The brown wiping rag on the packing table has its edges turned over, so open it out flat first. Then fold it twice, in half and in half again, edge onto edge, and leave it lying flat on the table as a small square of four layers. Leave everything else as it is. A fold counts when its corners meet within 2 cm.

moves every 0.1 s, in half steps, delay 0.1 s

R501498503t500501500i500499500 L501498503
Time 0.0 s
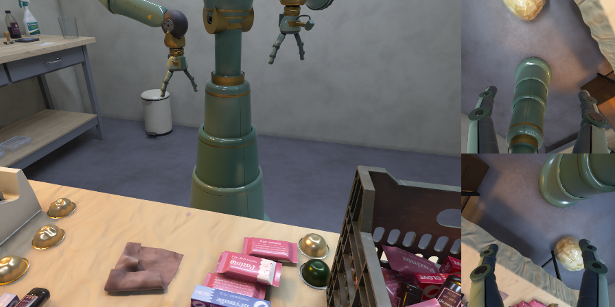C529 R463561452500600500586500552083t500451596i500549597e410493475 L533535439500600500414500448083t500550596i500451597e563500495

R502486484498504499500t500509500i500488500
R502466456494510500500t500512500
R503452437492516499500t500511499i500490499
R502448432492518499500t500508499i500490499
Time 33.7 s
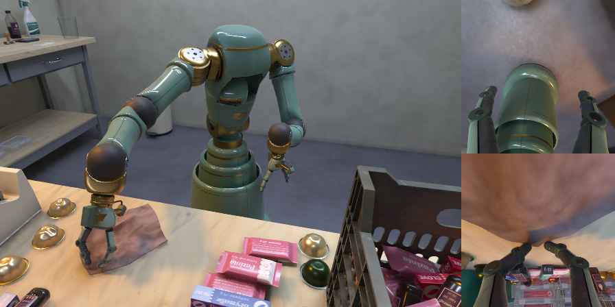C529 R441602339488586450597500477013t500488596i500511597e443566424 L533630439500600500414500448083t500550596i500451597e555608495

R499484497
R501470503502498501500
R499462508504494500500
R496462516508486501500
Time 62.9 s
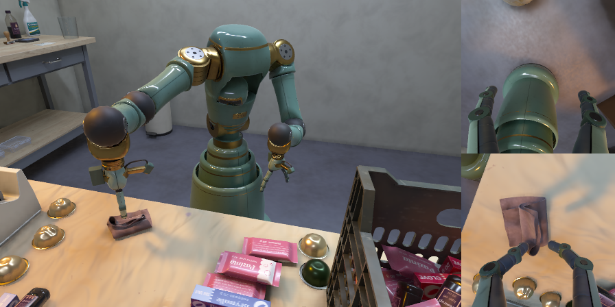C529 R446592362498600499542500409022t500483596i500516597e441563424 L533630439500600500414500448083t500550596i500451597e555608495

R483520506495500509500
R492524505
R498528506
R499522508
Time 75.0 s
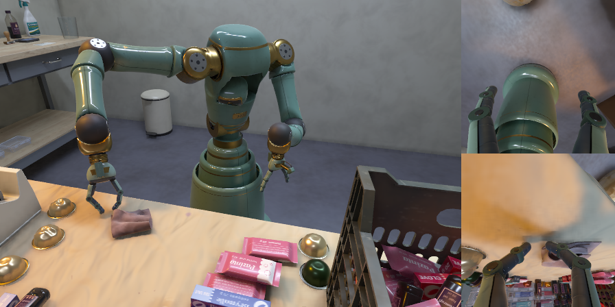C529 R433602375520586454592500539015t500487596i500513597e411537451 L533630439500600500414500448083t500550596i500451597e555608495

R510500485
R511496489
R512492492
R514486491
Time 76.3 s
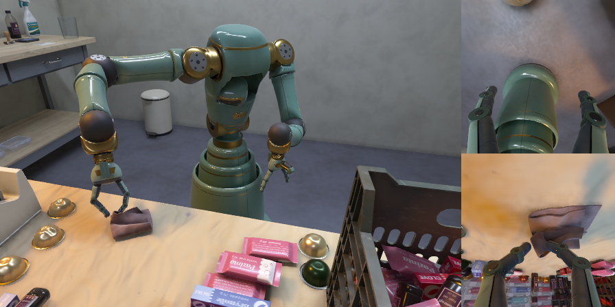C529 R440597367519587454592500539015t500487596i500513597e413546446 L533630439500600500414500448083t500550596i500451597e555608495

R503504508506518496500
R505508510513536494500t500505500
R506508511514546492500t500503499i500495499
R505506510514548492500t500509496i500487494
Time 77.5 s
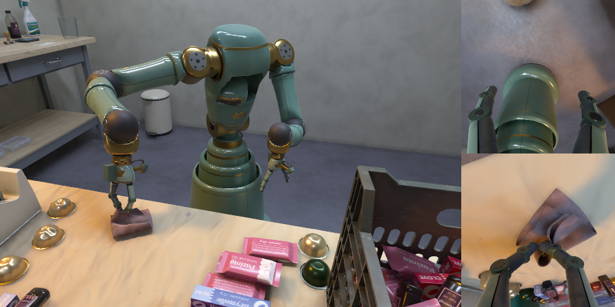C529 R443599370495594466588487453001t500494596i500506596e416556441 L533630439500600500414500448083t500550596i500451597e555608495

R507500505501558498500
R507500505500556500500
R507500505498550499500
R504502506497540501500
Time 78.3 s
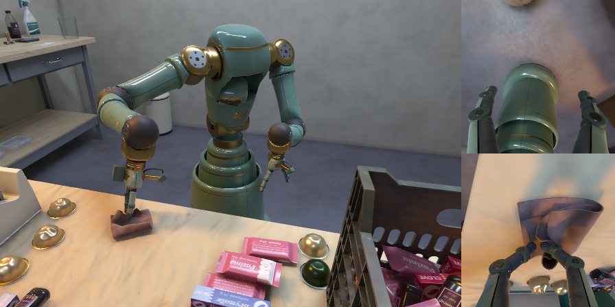C529 R445601371477594474542486410003t500493596i500507597e422564437 L533630439500600500414500448083t500550596i500451597e555608495

R502508501
R502506501
R502504501500500500500
hold
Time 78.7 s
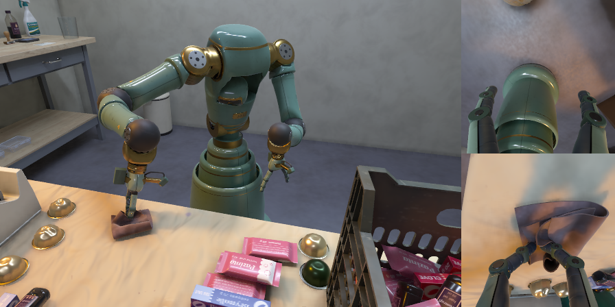C529 R446603371477594474541485410003t500493596i500507597e423565437 L533630439500600500414500448083t500550596i500451597e555608495

hold
R503502493507502503500t500492501i500507500
R508502484513502505500t500477500i500521499
R512502481511502504500t500474500i500525499
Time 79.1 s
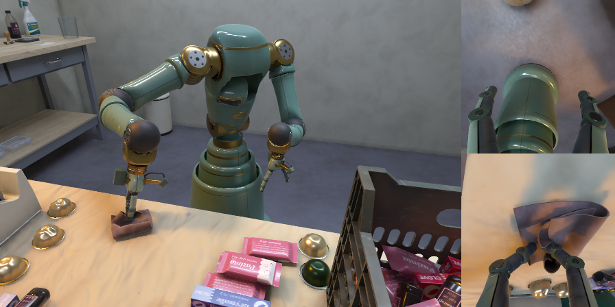C529 R446603370476594476540487409004t500493596i500508597e424566435 L533630439500600500414500448083t500550596i500451597e555608495

R510502485507500503500t500475499i500517500
R505502491506500502500t500480499i500506500
Rt500486499i500499501
Rt500504501i500493500
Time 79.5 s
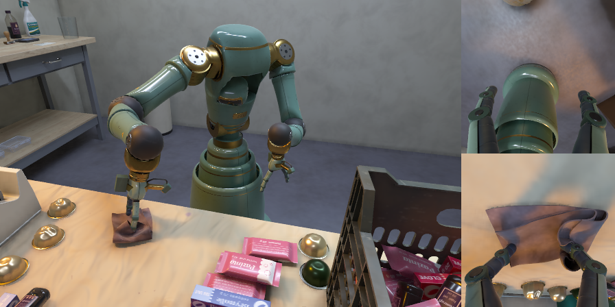C529 R448603367474595483540494408049t500469595i500528596e431569431 L533630439500600500414500448083t500550596i500451597e555608495

R501500503t500518500i500482497
Rt500527496i500473491
Rt500525495i500474490
Rt500515496i500486495
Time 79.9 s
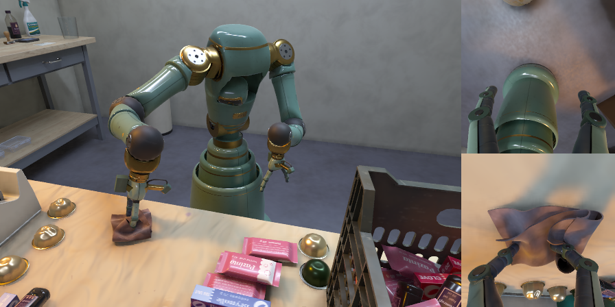C529 R448603366473595483540495408022t500480595i500513594e432569431 L533630439500600500414500448083t500550596i500451597e555608495

Rt500509499i500493499
Rt500506500i500497501
Rt500504501i500499502
Rt500503500i500500501
R500498500t500499502i500503503
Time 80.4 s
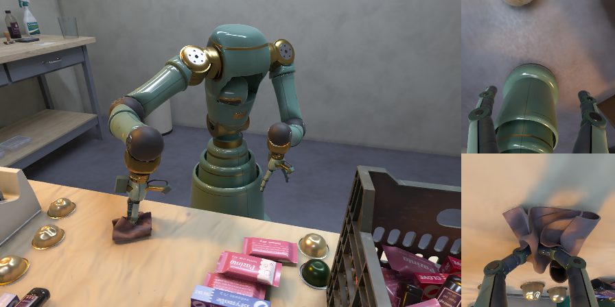C529 R448603366474595483540495408002t500491594i500504593e432569431 L533630439500600500414500448083t500550596i500451597e555608495

R504500495502500501500t500483505i500519507
R506500490t500468504i500537505
R508502486t500462500i500541500
R505506487502500501500t500461496i500535495
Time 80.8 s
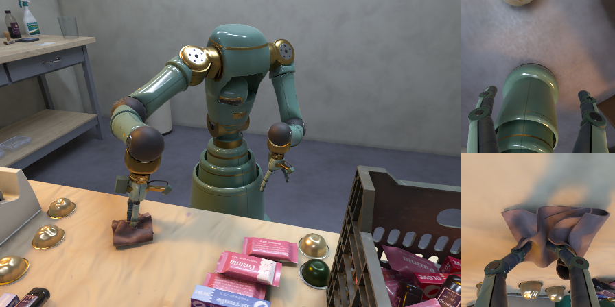C529 R449602365474595484540495408024t500484598i500519600e434569429 L533630439500600500414500448083t500550596i500451597e555608495

R504508489t500465491i500517496
R504506491502500501500t500476490i500505498
R504502495t500489493
R503494497499502502500t500500499
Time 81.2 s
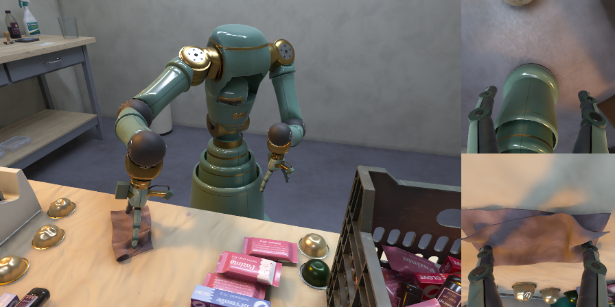C529 R450603362473595486540497408083t500442592i500551596e438569427 L533630439500600500414500448083t500550596i500451597e555608495

R503490499503502503500t500509505
R503488499506500502500t500510506
R503490497507500503500
R503492499506502502500t500504502
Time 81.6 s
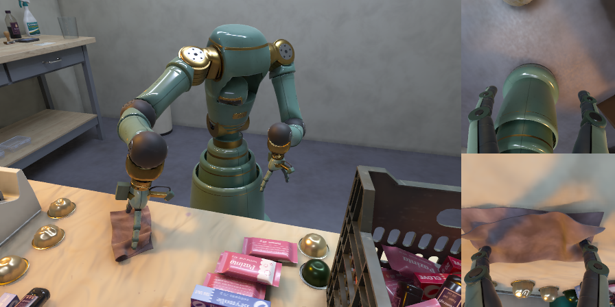C529 R450602361472595488539500408083t500446594i500549596e441569425 L533630439500600500414500448083t500550596i500451597e555608495

hold
hold
hold
R502490501
R503480497
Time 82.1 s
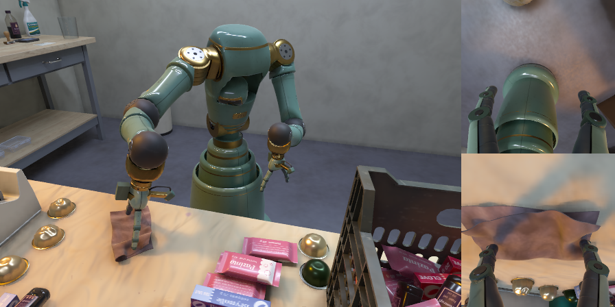C529 R450602360471595491539503408083t500450596i500549596e443568424 L533630439500600500414500448083t500550596i500451597e555608495

R503474499
R503470503
R504468506
R507464509501500498500
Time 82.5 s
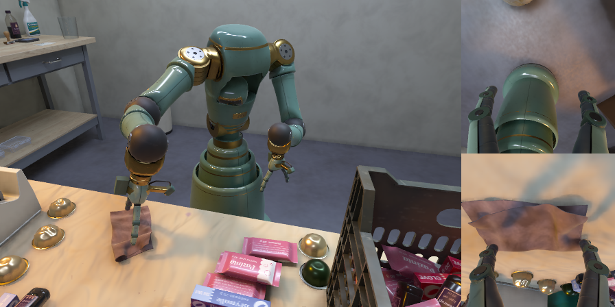C529 R451597359471595491539503408083t500450596i500549596e444566423 L533630439500600500414500448083t500550596i500451597e555608495

R508462514500500496500
R508462518498500495500
R506474513
hold
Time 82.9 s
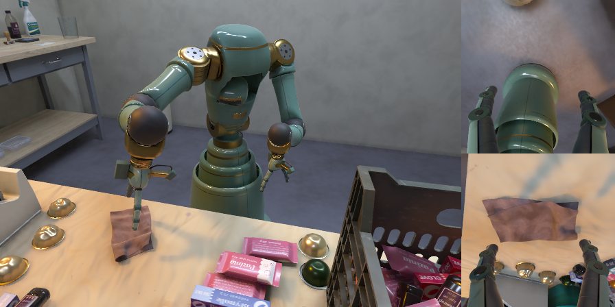C529 R452590361473596490539501408083t500450596i500549596e442564423 L533630439500600500414500448083t500550596i500451597e555608495

hold
R500498504
hold
hold
R503508503506500485500t500504500i500494500
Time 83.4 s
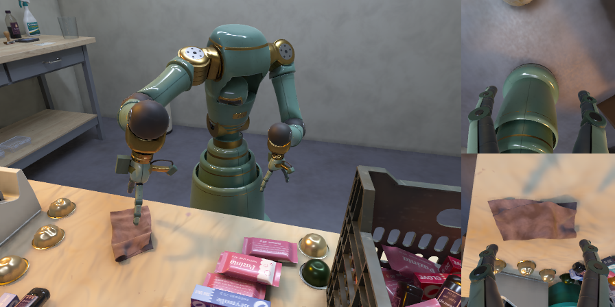C529 R453589362473596490539501408083t500450596i500549596e442564423 L533630439500600500414500448083t500550596i500451597e555608495

R505520504511500472500t500505500
R507526505511502466500t500505500i500495500
R506528507510502469500t500504500
R504528506508502479500t500506502i500490502
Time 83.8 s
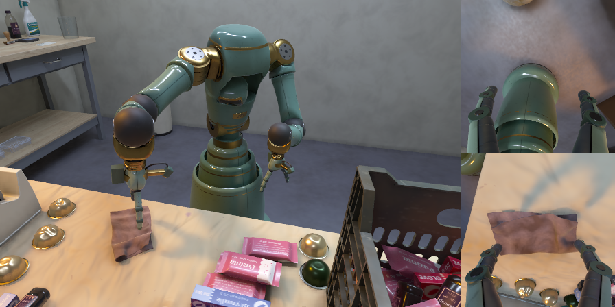C529 R454593362492600497538500408077t500456596i500543597e442565423 L533630439500600500414500448083t500550596i500451597e555608495

R502528505504500489500t500502500i500499500
R503526503t500506501i500488501
R500524504t500498499i500503499
R501520503t500498499
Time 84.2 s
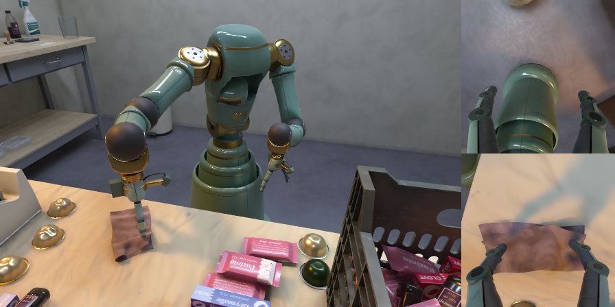C529 R455599362500600500538500407064t500461597i500536598e443567424 L533630439500600500414500448083t500550596i500451597e555608495

R499516502
R502512501
R502508501
R502504501
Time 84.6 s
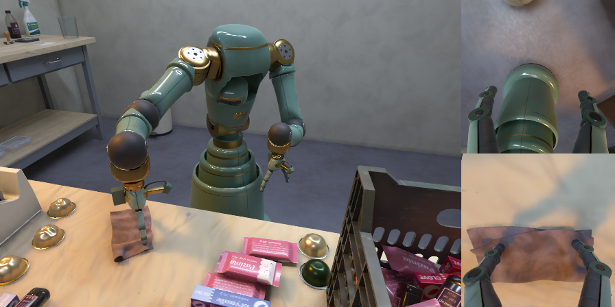C529 R455603362500600500538500407072t500458596i500541597e443568424 L533630439500600500414500448083t500550596i500451597e555608495

hold
hold
R500502504500502500500t500497501i500506500
R501502509t500492500i500511499
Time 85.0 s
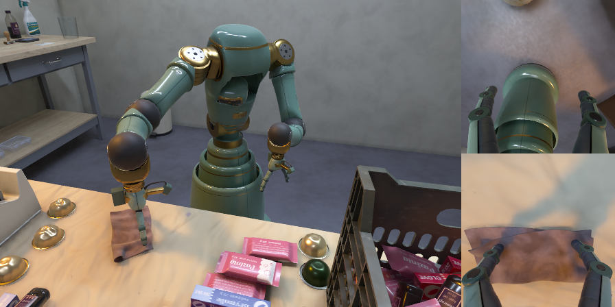C529 R455603362500600499538500407073t500457596i500541597e444568424 L533630439500600500414500448083t500550596i500451597e555608495

R501502509502504501500t500491499i500512499
R498502510i500509498
R499502508500502500500i500505498
R500502506t500498499i500504498
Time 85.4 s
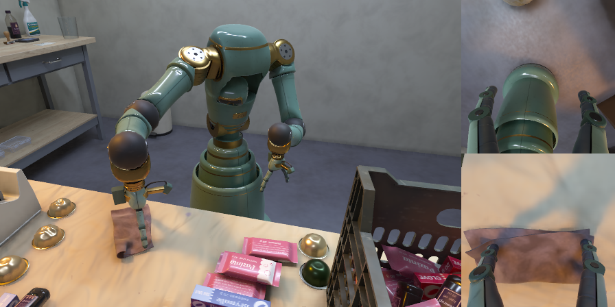C529 R455603363500600500536500407083t500451596i500551596e443569424 L533630439500600500414500448083t500550596i500451597e555608495

Ri500503499
Rt500499500
Ri500499500
R500500504i500498501
Ri500497501
Ri500497501
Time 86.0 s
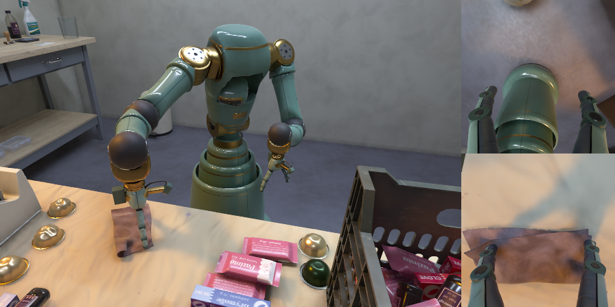C529 R455603363500600500536500407083t500450596i500554595e442569425 L533630439500600500414500448083t500550596i500451597e555608495

Rt500501500i500496501
Ri500496501
Ri500496502
Ri500496502
R500498504t500502501i500495502
R500492504
